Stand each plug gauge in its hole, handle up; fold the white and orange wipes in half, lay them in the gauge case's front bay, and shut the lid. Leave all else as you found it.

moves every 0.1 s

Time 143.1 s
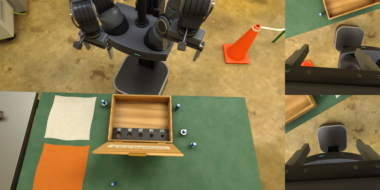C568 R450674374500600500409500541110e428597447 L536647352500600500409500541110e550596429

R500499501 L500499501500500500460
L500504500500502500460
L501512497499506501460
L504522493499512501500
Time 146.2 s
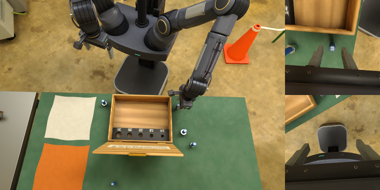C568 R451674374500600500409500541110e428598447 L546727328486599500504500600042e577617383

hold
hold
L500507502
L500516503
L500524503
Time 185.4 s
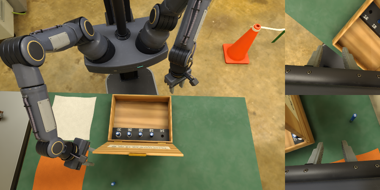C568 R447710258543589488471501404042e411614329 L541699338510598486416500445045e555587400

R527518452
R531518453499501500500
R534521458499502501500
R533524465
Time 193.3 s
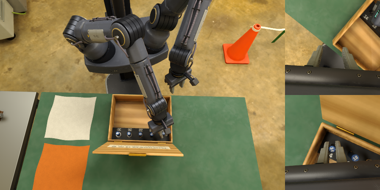C568 R525730288520590460411500455013e487620357 L541699338510599486416500445045e555587399

R500503499
R499504500
R499505501
R498505501
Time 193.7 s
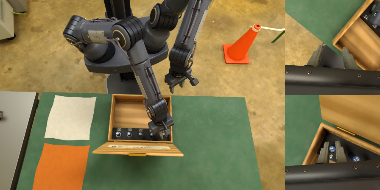C568 R526732288520590460411500455013e488621357 L541699338510599486416500445045e555587399

R498505501
R498505501
R498506501
R499505501
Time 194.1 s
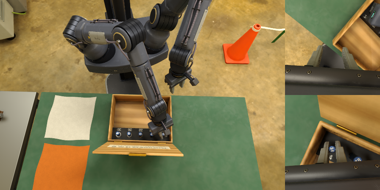C568 R525734288520590460411500455013e488623356 L541699338510599486416500445045e555587399

R499505501500500500515
R499505501500500500510
hold
R499501500
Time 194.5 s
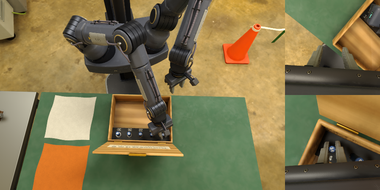C568 R525737288520590460411500455013e488624355 L541699338510599486416500445045e555587400

hold
R499499501
hold
hold
hold
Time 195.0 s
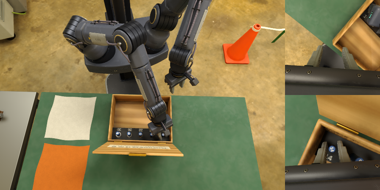C568 R525737288520590460411500455023e489624355 L541699338510599486416500445045e555587400

R499488501
R499475501501500501500
R498461502503499503500e494479513
R493454502507499506529 L498499501500501500507
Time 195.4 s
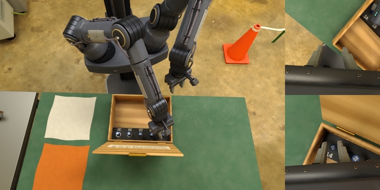C568 R525728288518591462411499454023e487619358 L541699338510599486416500445045e555586399

R481453506510497508500 L492500499500504500500
R466460509511494509500 L484502497501508499500
R452470511510491509500 L473503496501513499500
R445482511508490507500 L467504495501517499500
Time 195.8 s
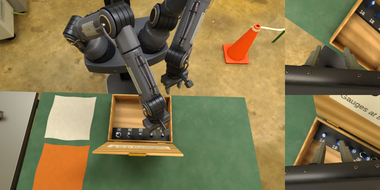C568 R514712291510597476415496447038e477608359 L535700337509599486411501454052e555587396

R440490512506490505500 L463505495501520499500
R440495512505490503500 L462506494502520499500
R441498512504490503500 L462506493502520499500
R442500512504490502500e464485495 L462506492501520499500
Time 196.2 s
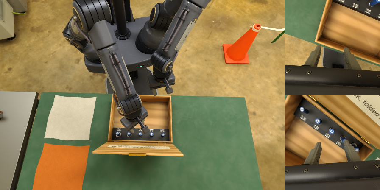C568 R490709296508598484424496435052e461598356 L520702334506599486402504481052e551589386

R443501513503490502500 L461505493501520499500
R443502513503489502500 L462504494501520499500
R442502512503489502500 L462505495502520500500
R443502511503490501500 L464506495502520500500
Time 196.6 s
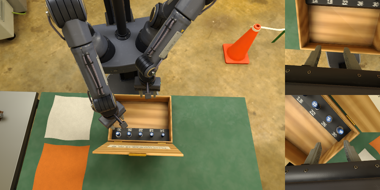C568 R466710300508599490435497424052e445593354 L504704331504599487401505510052e546593376

R444502512502490501500 L463506494501520499500
R445502513502490502500 L463505495501520499500
R444501513502490502500 L462506495502520499500
R444501512502490502500 L462506494502520499500e484517474
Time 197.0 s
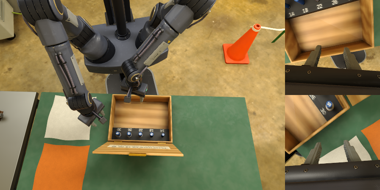C568 R443711305507600494447499415052e429590355 L489707328502599489408506538052e539597366

R444503512502490501500 L462506494501521499500
R446505513502490501500 L463506494501520500500
R445505514502490501500 L463506493501520500500
R445505514501489502500e476502502 L464507493502520499500
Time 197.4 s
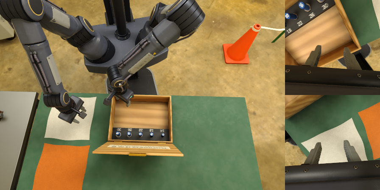C568 R421713310507600498459501409052e414590356 L473710325500600491422506563052e531604356

R443505513501489502500 L463507494502521499500
R445505512502490502500 L465507495501520499500
R444507511502490502500 L464506495501520500500
R444510512501490502500 L462507495501520500500
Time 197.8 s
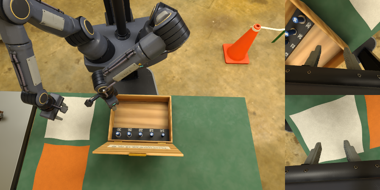C568 R397715315505600501474502404052e404592357 L458713322499600493444505583052e521612349

R446513512500490502500 L464507495501520499500
R448516513500490502500 L464508495501520499500e474526487
R454523512499491502500 L465508495502520499500
R462529511499492503500 L465509494502520499500
